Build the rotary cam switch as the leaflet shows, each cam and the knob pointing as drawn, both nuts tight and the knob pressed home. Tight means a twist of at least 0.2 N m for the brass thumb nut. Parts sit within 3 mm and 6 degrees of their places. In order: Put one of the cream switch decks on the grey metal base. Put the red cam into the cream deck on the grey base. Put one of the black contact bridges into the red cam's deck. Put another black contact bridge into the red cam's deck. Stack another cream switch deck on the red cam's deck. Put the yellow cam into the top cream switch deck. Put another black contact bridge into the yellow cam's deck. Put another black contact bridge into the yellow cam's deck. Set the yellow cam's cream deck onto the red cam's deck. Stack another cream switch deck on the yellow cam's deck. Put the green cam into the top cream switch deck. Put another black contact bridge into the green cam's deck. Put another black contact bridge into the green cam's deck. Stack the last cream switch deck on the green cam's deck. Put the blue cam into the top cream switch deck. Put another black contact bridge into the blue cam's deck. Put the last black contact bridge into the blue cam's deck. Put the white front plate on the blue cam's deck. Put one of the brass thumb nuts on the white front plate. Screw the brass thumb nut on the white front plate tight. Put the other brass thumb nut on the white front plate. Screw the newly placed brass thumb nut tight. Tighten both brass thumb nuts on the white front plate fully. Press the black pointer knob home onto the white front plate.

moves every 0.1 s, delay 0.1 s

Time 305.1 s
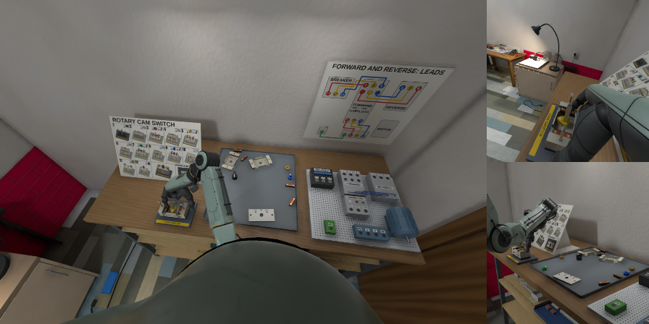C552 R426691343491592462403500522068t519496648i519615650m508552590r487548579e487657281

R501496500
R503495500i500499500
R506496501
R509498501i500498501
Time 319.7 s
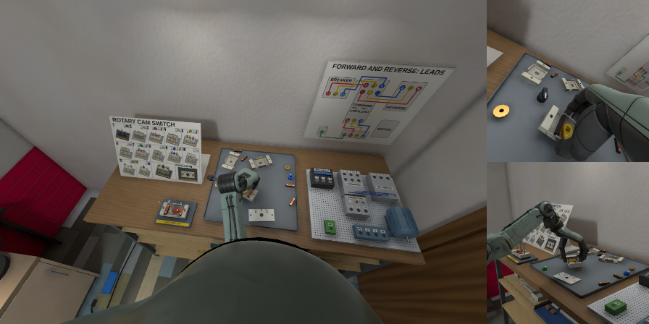C552 R497699366498600500553501585051t520522649i527592650m505592650r484587645e496664256

R504507501
R501505500
R500504500
R500504500
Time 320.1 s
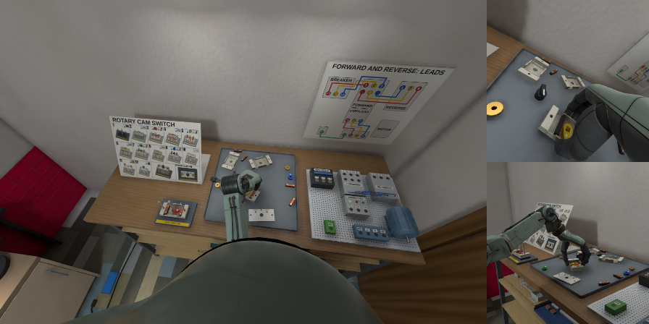C552 R499702367499600500553501585051t520522649i527592650m505592650r484587645e496664255

R500503500
R500501500
R500500500
hold
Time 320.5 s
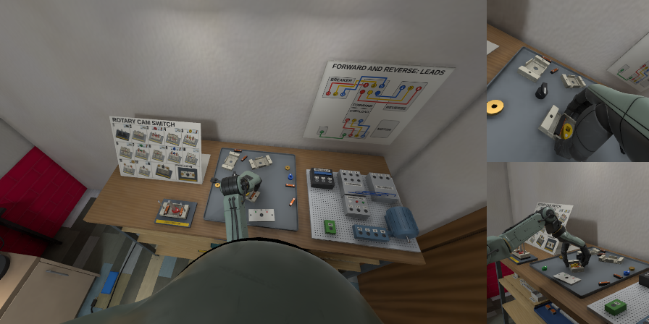C552 R499704367499600500553500585051t520522649i527592650m505592650r484587645e496664255

hold
R500500500t500507499i500496499m500498499
R500501500t500499500i500499500m500499500
Ri500501500m500501500r500501500
hold
Rt500499500i500501500m500501500r500502500
Ri500501500m500502500r500502500
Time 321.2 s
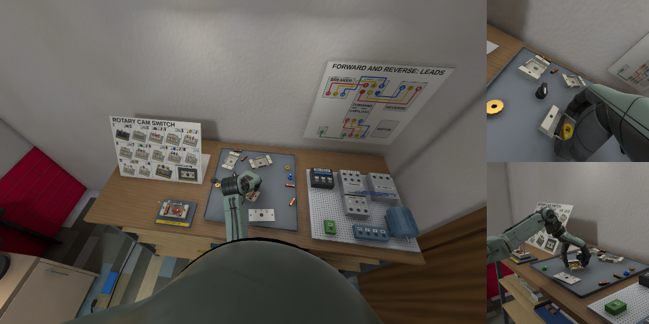C552 R499704367499600500553500585055t520520649i527593650m505594650r484587645e496664255

Rt500497500i500503500m500503500r500503500
Rr500503500
Rt500497500m500501500r500503500
Rt500499500i500499500m500499500r500505500
Rt500497500i500502500m500502500r500507500
Rt500497500i500503500r500507500
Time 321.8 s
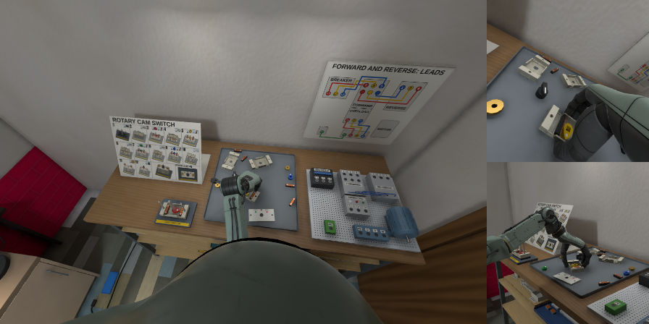C552 R499704367499600500553500585060t520517649i527596650m505596650r484594645e496664255

Ri500503500
hold
Rt500498500i500502500m500502500r500502500
Rt500497500i500503500m500504500r500503500
Rt500497500
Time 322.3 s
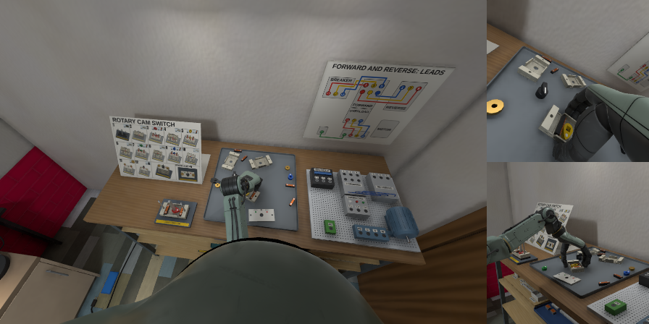C552 R499704367499600500553500585066t519514649i527599650m505599650r484600645e496664255

hold
hold
hold
R500497500t500498500i500502500m500501500r500502500
R500494500
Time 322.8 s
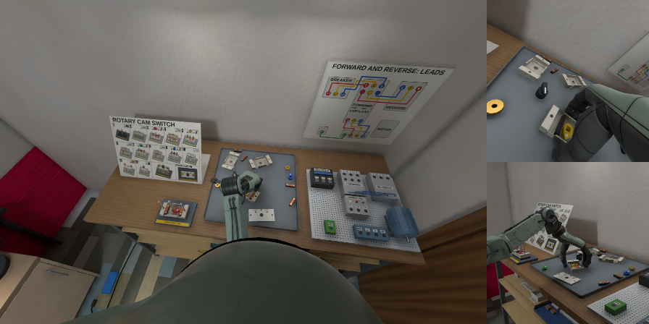C552 R499704367499600500553500585072t519511649i528601650m505602650r484602645e496664255

R500491500t500496500i500504500m500504500r500504500
R500490500t500498500i500501500m500502500r500502500
R500489500t500495500i500504500m501504500r500504500
R500490500500499500500t500498500i500502500m501502500r500502500
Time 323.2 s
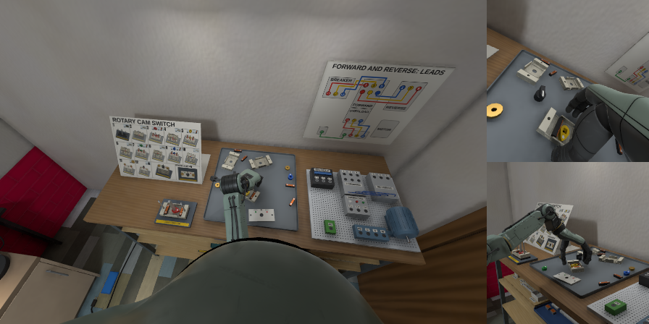C552 R499700367499600500553500585078t519508649i528604650m505605650r484605645e496664256

R500493500500494500500t500495500i500505500m500505500r500505500
R500498500500488500500t500498500i500502500m500502500r500502500
R499500499500484500500t500495500i500504500m500504500r500504500
R498499499500482500500t500498500m500502500r500502500
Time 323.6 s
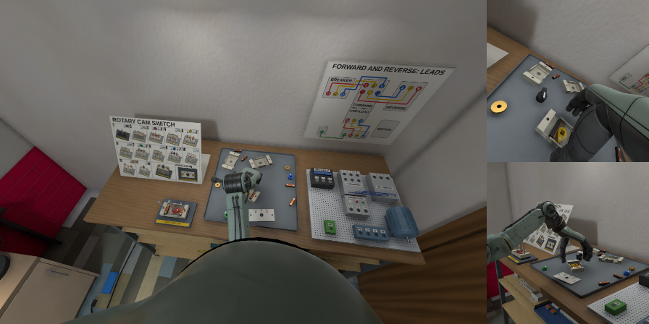C552 R499697367499600500542500591086t519504649i528609650m505609650r484609645e496664255

R498499500500481500500t500496500i500504500m500504500r500504500
R498500500500481500500
R498500500500482501500t500497500i500503500m500504500r500504500
R499500499500482501500t500498500r500502500
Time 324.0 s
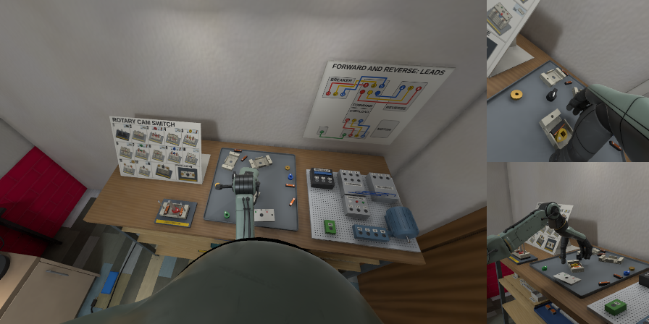C552 R497697367499600500510500599095t519499649i528613650m505613650r484614645e498664254

R499499499500482500500t500497500i500503500m500503500r500503500
R499499499500482500500
R498500499500482500500t500497500i500503500m500503500r500503500
R498500500500482501500
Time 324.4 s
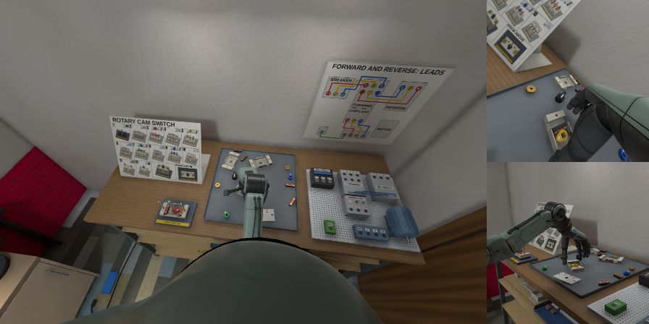C552 R497697367499600500482500598102t519496649i528616650m505616650r484617645e498664255

R498499500500481501500t500497500i499503500m500503500r500503500
R499499500500481500500
R499500499500482500500t500497500i500503500m500503500r500503500
R499500500499482500500
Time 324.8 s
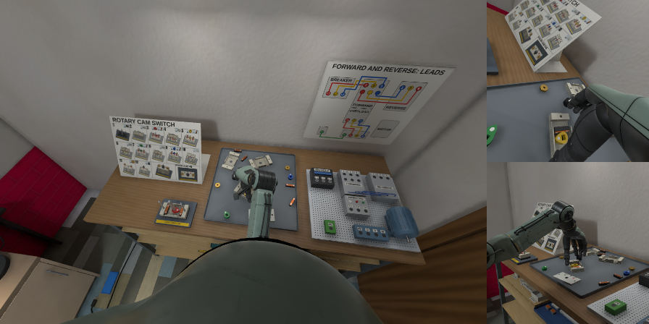C552 R496697367499600500457500590108t519493649i527619650m505619650r484620645e500663258

R499499500499482500500t501498500i500502500m500503500r500503500
R498499500500482500500t501498500i500502500
R498500500500482501500t500498499i500502499m500503500r500503500
R499499500500482501500
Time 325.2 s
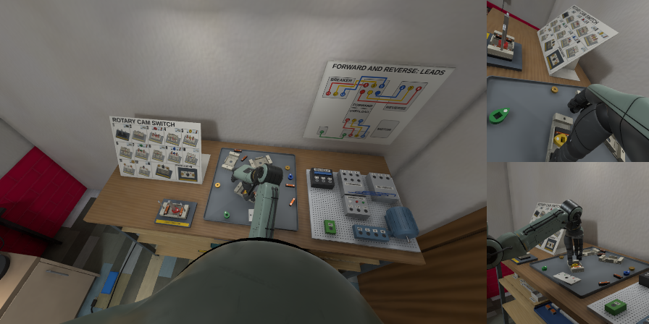C552 R495697367499600499431500572113t520490648i527621650m505622650r484623646e502662266

R499499499499484500500t500498499i500503499m500503500r500503500
R499500500499486500500t500499500i500504499m500501500r500501500
R499500500500489500500t500498500i500506498m500502500r500502500
R499499500500492500500
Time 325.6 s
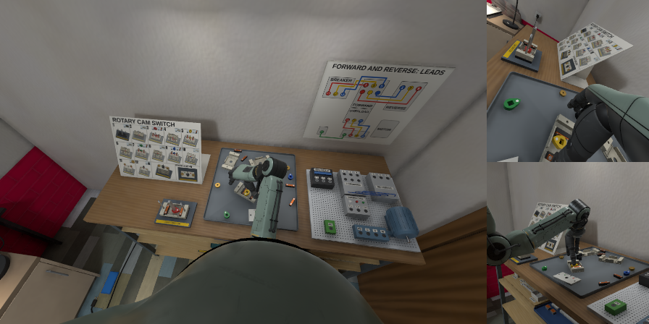C552 R494697366500600499418500557115t520488648i527622650m505625650r484625646e504661271

hold
hold
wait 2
Ri499503499m500492500r500498500
Ri496503499m500469494r500476500
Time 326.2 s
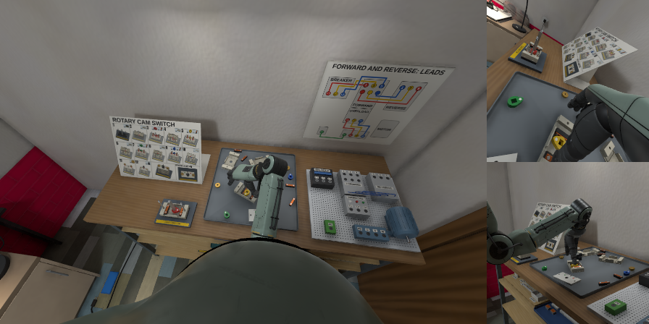C552 R494696366500600499415500553115t519487647i527622650m505626650r484627646e504660273

Ri494503499m501440471r501439483
Ri494501499m502438446r502429454
Rm503462453r503450438
Rr502481453
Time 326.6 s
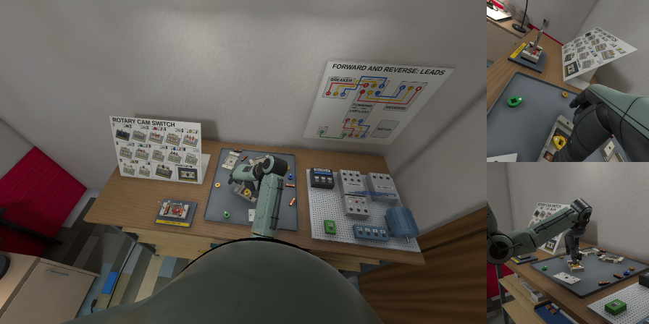C552 R494696366500600499415500553089t519487648i521624649m506566622r485567628e504660273

Rm501497492
Rm500499493r500500493
hold
hold
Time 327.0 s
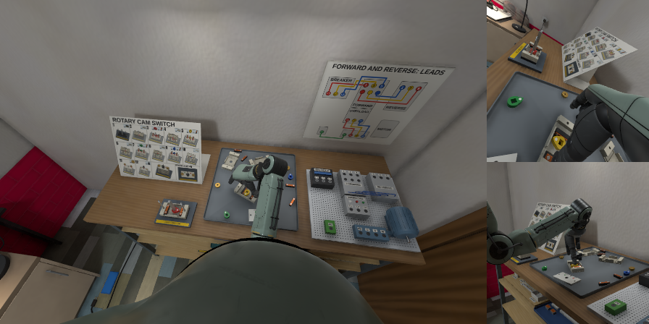C552 R494696366500600499415500553082t519487648i520624649m508552593r486548581e504660273

hold
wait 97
Rt500505501i500499500
Rt500507501i500496501
R501501500501500501500t500508501i500494501
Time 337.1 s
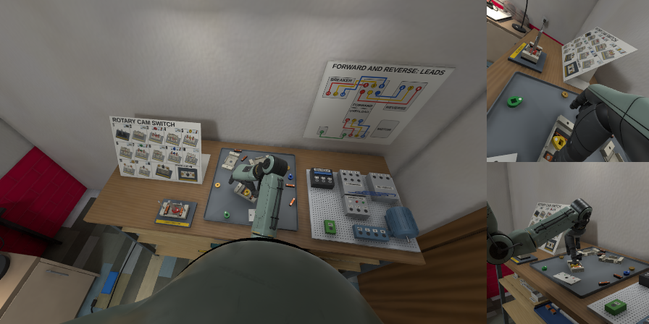C552 R494696366500600499415500553078t520490648i520621650m508553589r486548580e504660273

R501502500501500502500t500507500i500496500
R501502499501500503500t500508500i500496499
R500501499502500503500t500509500i500497498
R500501500502500503500t500510500
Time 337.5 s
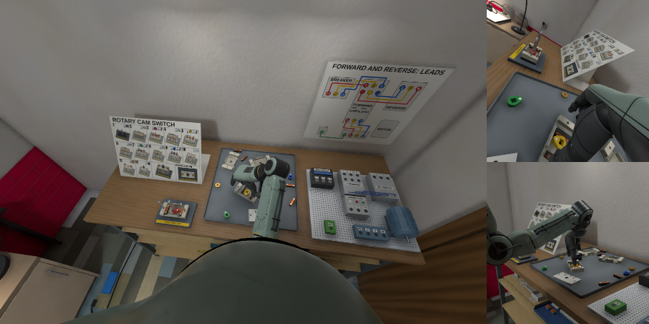C552 R494697366496600501415496553061t520501649i520610651m508553589r486548580e504660272

R500502500502500503500t500511500i500496499
R501502500502500503500t500511500i500493500
R502502500502500503500t500510500i500490500
R501502500502500503500t500510500i500489500
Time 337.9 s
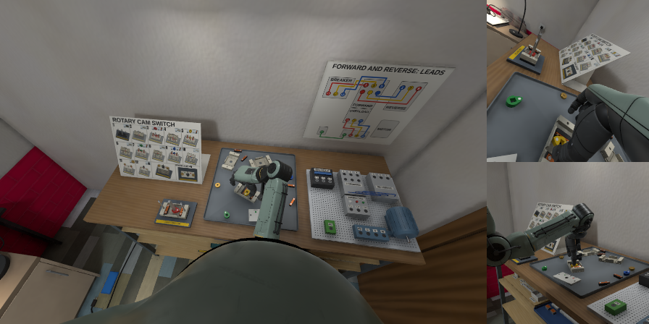C552 R494698367492600504415491553047t520513649i520605650m508553589r486548580e505661271

R501503499502500503500t500510500i500489500
R501502499502500503500t500509500i499489500
R501502500502500503500t500509500i500489500
R501502500502500503500t500509500i500489500
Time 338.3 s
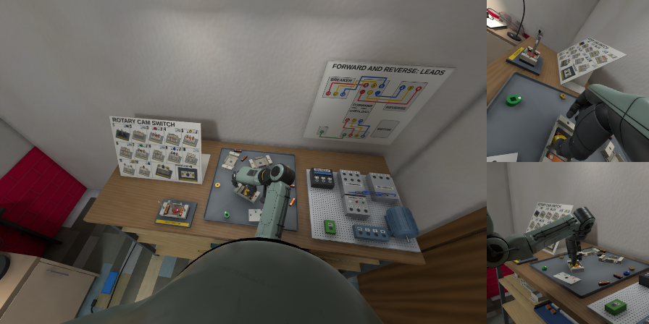C552 R494698366487599507416485552028t520524649i520591650m508553589r486548580e505661269

R501502500502500503500t500509500i501489500
R500502500501500503500t500510500i501489500
R500501500501500502500t500501499i500497499
R500501500t501507498i501492498m500500498r500500498
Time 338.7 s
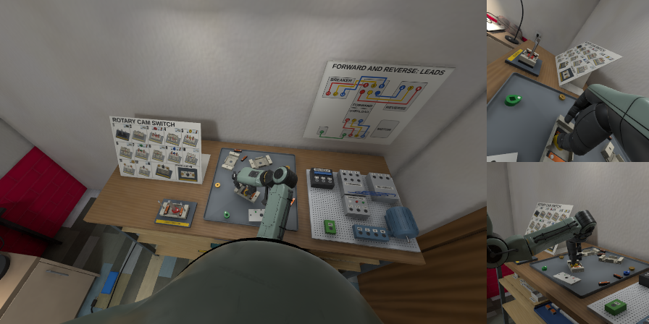C552 R494699367483598509417481552011t520535649i521578650m508552589r486548580e505661268

Rt501511497i502488497m500500496r500500496
R500501500t501515496i502485496
Rm500500496r500500496
Rt499491503i498508503m500500504r500500503
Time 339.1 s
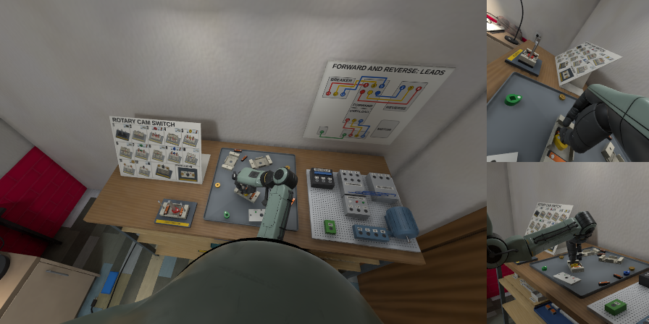C552 R494699367482598509417480552000t521547645i523564646m508552586r486548576e505661268

Rt499489504r500500504
Rt499497502i499503502m500500503r500500503
R502501500499500499500t500500501i500501500m500500501r500500502
R505502500498500497500t500499500i500501500
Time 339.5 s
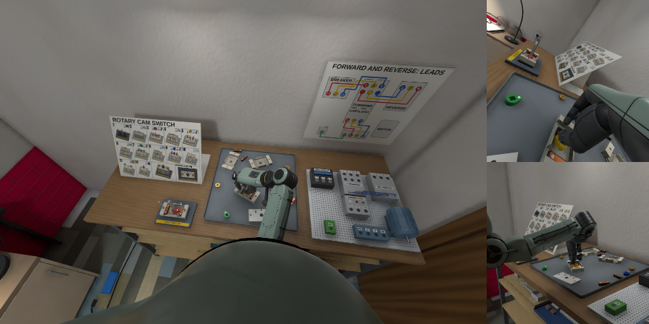C552 R494699367483598509417480552002t520540648i521571650m508552589r486548579e505661268

R506503501497500495500
R506504500496500493500t499495501
R505504500495500493500
R504505500496500494500t498493502
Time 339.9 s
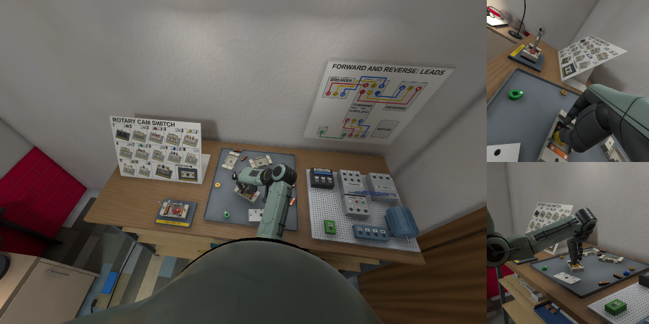C552 R497700367491599504416490553001t520543647i521573650m508552589r486548580e506661270

R503506500498500496500t498492502
R501508500
R501509500t498491502
Rt498490502
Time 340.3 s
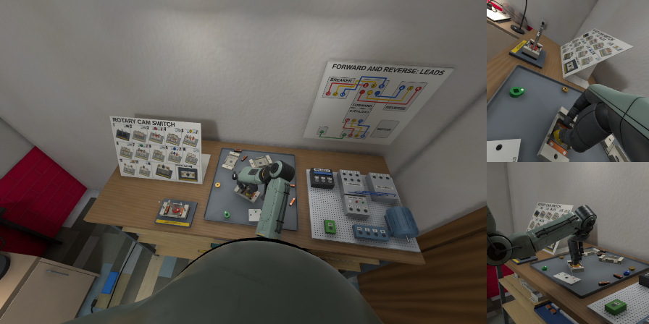C552 R498701367496600502415495553001t520542648i521573650m508552589r486548580e506660273

R502509500500498500500
R503509500500495501500t498489503
R505509501500492501500t497488503
R507509501500490500500t496486503
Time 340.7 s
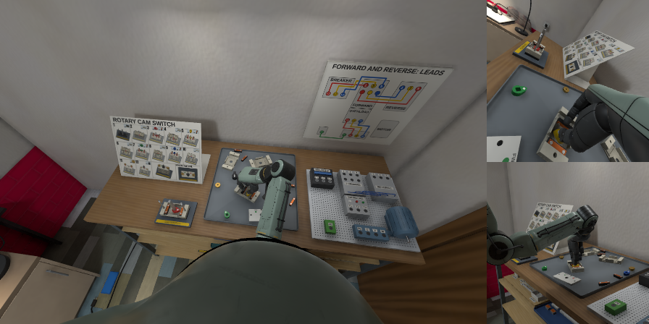C552 R499701367495600502413495549000t522544647i521573650m508552589r486548580e506660274

R507509501500488500500t494484503
R507509501499487501500t494483503
R507509502500486500500t493482503
R507509502500486500500t492482503
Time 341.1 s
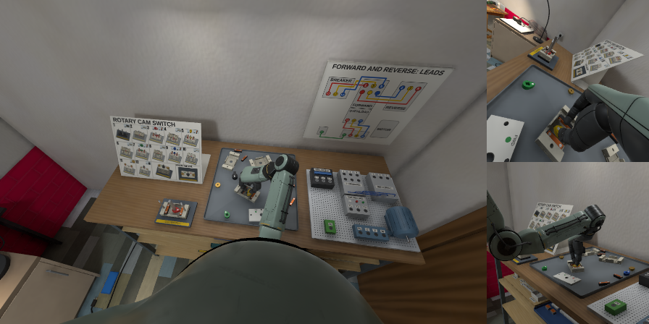C552 R502701368495600501405495530004t520539648i521573650m508552589r486548580e510657282

R505508501500488501500
R505506500500491500500t497487502
R504505500500494500500t498488502i499504501
Rt498488502
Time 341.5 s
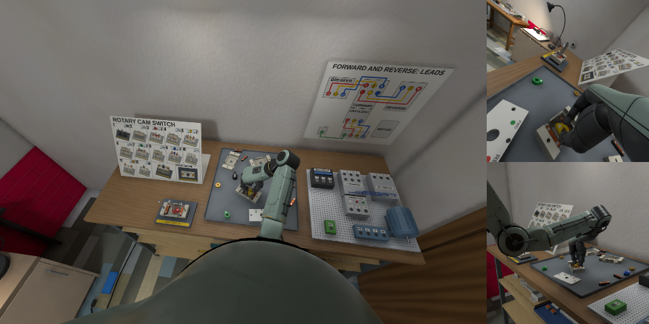C552 R503701368495600500401495516004t518539649i521572649m508552589r486548580e511655285

R503505500t498487502i499504501
Rt498487502
Rt499486502
Ri499504502
R501503500499501500500i499505502
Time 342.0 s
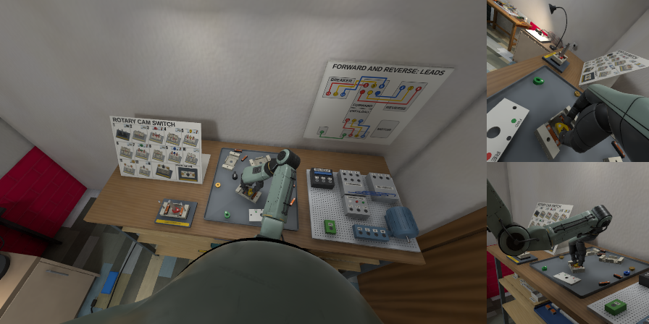C552 R503701368495600500401495515004t518539649i521572650m508552589r486548580e511655286

R500501500499502500500t500486503
R499498500500503499500i499506501
R498496500500505498500i499507501
R493496498499510498500t501491501
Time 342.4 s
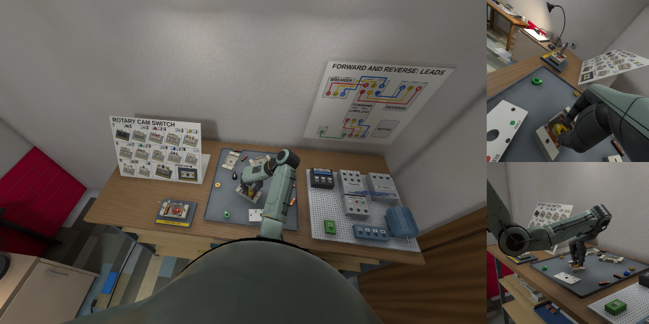C552 R502700367496600500402496518009t518535650i521573651m508552589r486548580e510655285

R488496496499514498500t501498499i500498499
R485498495500515498500t501507498
R486500497500515498500t501511498i501497499
R490502498500512499500t500510499
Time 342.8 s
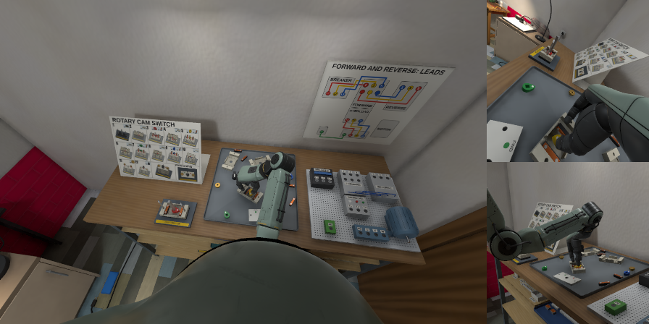C552 R497699366499600499408500539015t519530650i521575650m508552589r486548580e506659276

R494502499500508500500t500506499i500499500
R497501499
hold
hold
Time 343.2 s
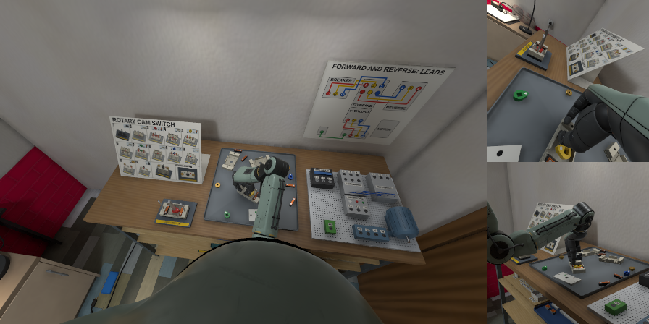C552 R495700365500600498412500548006t519538649i521574650m508552589r486548580e505660273

R501500500503501505500
R503501500506502510500
R504502500506503511500
R504503499506502510500
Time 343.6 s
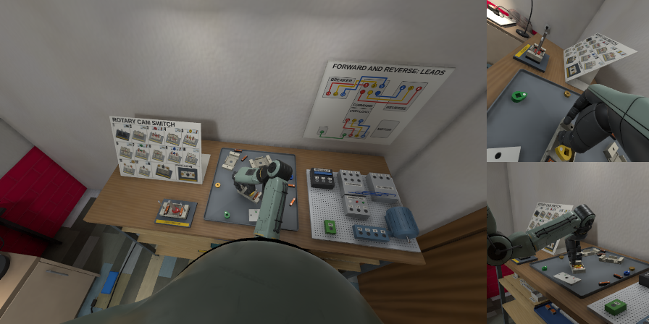C552 R495700366492600503413492549006t519538649i521574650m508552589r486548580e505660271

R503503499505501508500
R502503500503501505500
R502503499
R502502499
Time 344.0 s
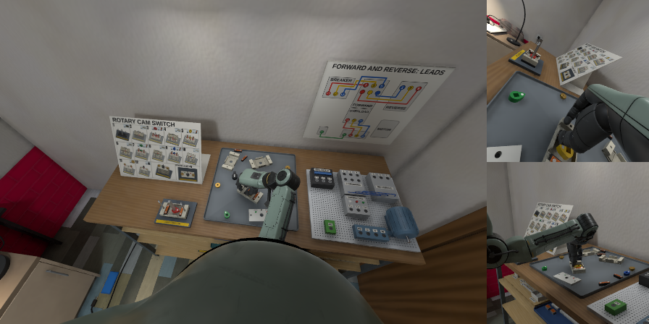C552 R496701366481598510416478550006t519538649i521574650m508552589r486548580e506661268

R502501499499500498500
R503502499497500495500
R503502500496500494500
R503503500496500494500i500496499
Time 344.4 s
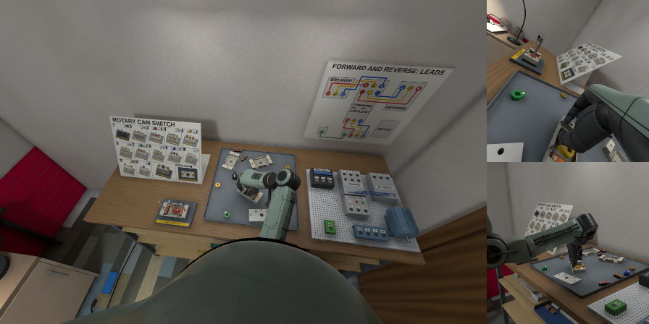C552 R497701366483598509416481550007t519538649i521577651m508552589r486548580e506661268

R502504500497500495500i501494499
Ri501492498
Ri501491498
Ri501490498
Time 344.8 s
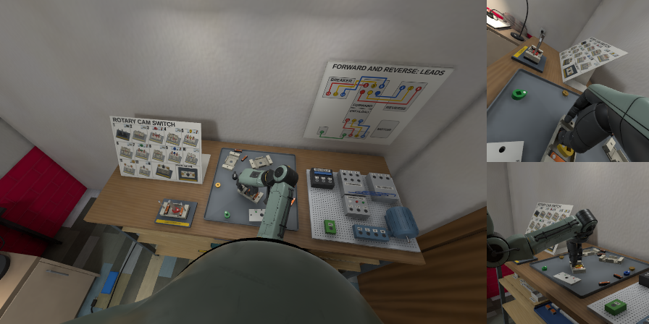C552 R497700366488599506415487551008t519538649i520579651m508552589r486548580e506661270

R502505500500500499500i501489498
R502502500502500503500i501488497
R501499500504500507500
R500497500505500509500i501492498
R499497499505500509500i499503501
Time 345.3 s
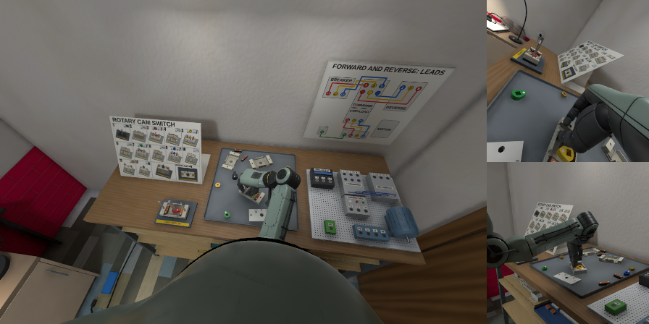C552 R497700365482598509416480550003t519538649i522568649m508552589r486548580e506661268

R498499499504500507500i499506502
R499501500504500506500
R500503500i499504501
R500505500i500502500
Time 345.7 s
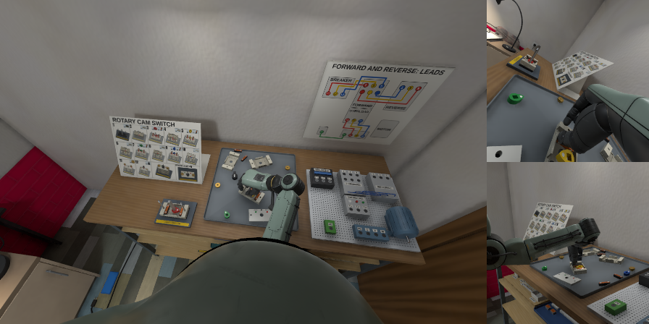C552 R496699366471594516419467548006t519537649i521572650m508552589r486548580e507661266

R500505500t500501500
R501505500
R502505500
R502504500
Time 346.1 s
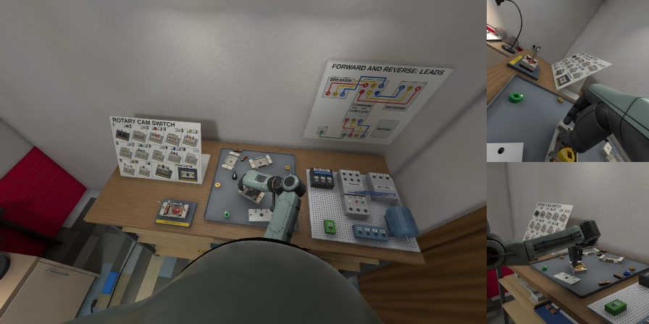C552 R497700366471594516419466548004t519540648i521574650m508552589r486548580e507662266

R503504500t500498501
R504502500
R503501499t500497501
R502500499
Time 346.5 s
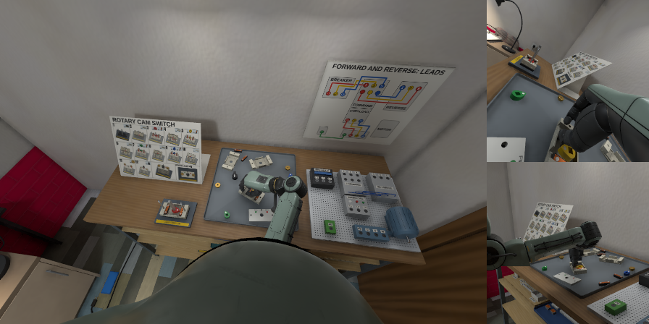C552 R498700365470594516419466548004t520540649i521574650m508552589r486548580e507661266

R502500500t500499500
hold
hold
hold
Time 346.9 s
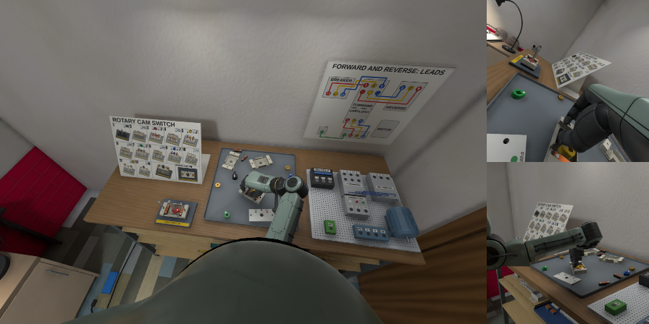C552 R499701365470594516419466548006t520538649i521574650m508552589r486548580e508661266

R500501499499499499500t500504500i500497500
R501501499498499497500t500504499i500498499r500500499
R500501500497501494500t501509498i501493498m500500498r500501498
R498500500496502492500t500501500i500498500m500500501r500501500
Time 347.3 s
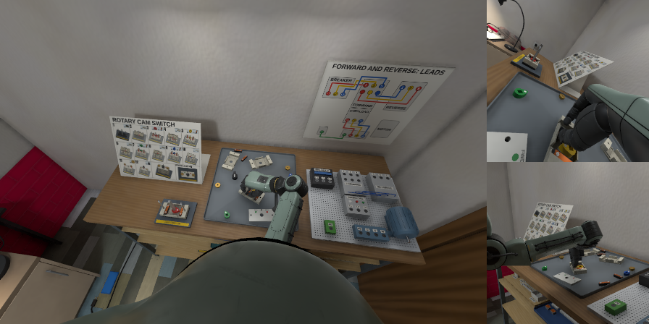C552 R500701364473595514418470548001t520542649i521571649m508552589r486548580e508661267

R497500500495503492500t500503499i500498500m500500499r500501500
R498500501495503493500t500507498i501494498m500500497r500500497
R499500501496502495500t500498501i500502501m500500501r500499500
R500500501498501497500t500502500i500499500m500500501r500499500
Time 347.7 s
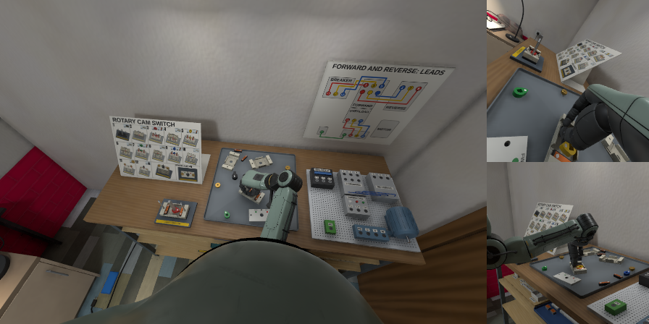C552 R499702364485599507417484553000t520548647i522566648m508552587r486549577e506661267

R500500500499500498500t499495502i499505502m500500502r500500502
Ri499502501
Rr500500501
hold
hold
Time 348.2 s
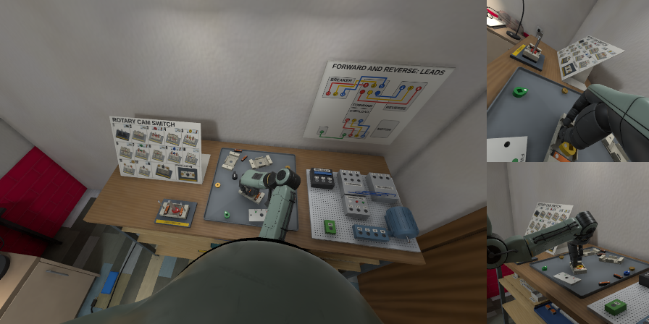C552 R499701364487599506417486554000t519543649i521571651m508552589r486548580e506661267

R501501500
R501502500
R502501500
hold
R502501499
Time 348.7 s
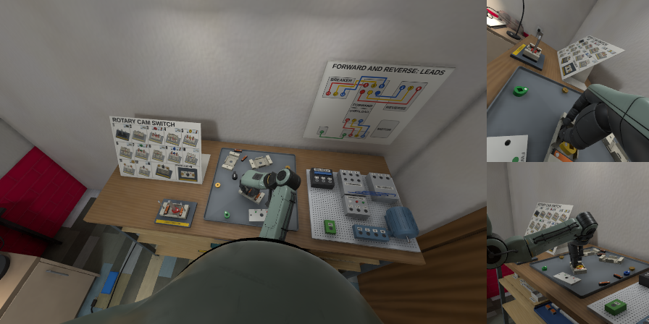C552 R500702364487599506417486554000t519543649i521571651m508552589r486548580e506661267

R502501499
R502500499
R502500499
hold
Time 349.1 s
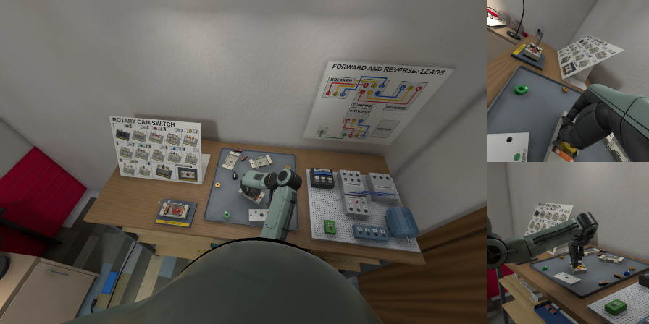C552 R501702364487599506417486554000t519543649i521571651m508552589r486548580e506661267

R501500499
Ri500499499
hold
hold
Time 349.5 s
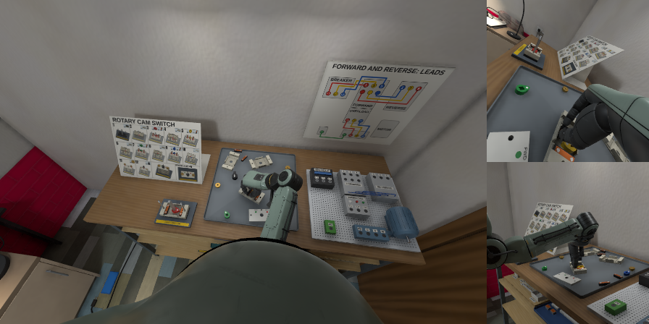C552 R501702364487599507417486554000t519543649i521570650m508552589r486548580e506661267

hold
hold
R499500501t500498500i500502501
hold
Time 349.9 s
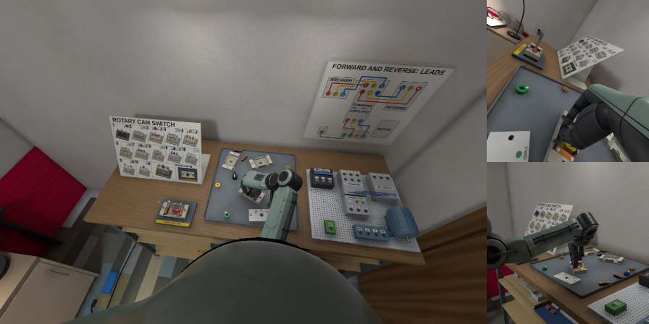C552 R501702364487599506417486554000t519543649i522570650m508552589r486548580e506661267

R499500501i500502500
R499501501
R499501500
R499501500
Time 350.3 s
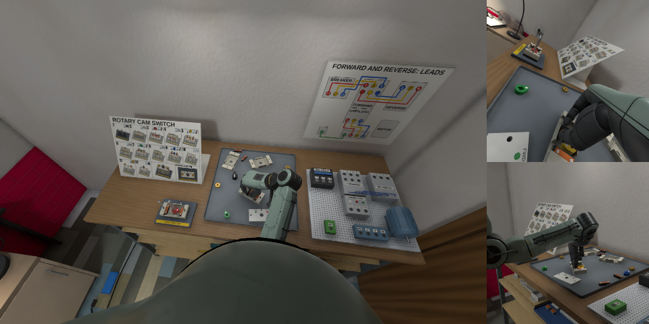C552 R501702364487599506417486554002t519541649i522572650m508552589r486548580e506661267

hold
R500502500
Rt501499499
hold
hold
